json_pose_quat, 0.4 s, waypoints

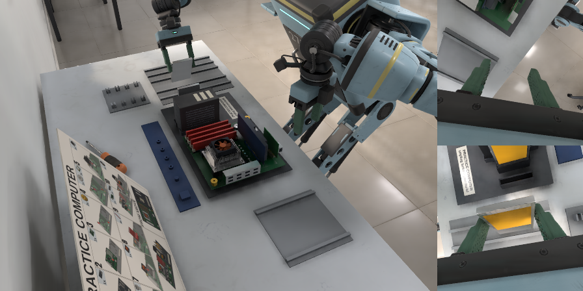R 497 -151 115, 0 54 -84, 100 0 0, 69. L 345 348 181, 0 0 -100, -94 -35 0, 60. Base. Camera 811 910 732, -29 -69 -66, -92 40 -2
{"right": {"position": [0.497, -0.151, 0.115], "rotation": [0.198, -0.679, -0.679, -0.197], "gripper": 0.069}, "left": {"position": [0.345, 0.348, 0.181], "rotation": [0.002, 0.820, -0.572, -0.001], "gripper": 0.060}, "base": [0.000, 0.000, 0.000]}

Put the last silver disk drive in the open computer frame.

{"right": {"position": [0.514, -0.100, 0.128], "rotation": [0.322, -0.631, -0.630, -0.317], "gripper": 0.058}, "left": {"rotation": [0.002, 0.820, -0.573, -0.001]}}
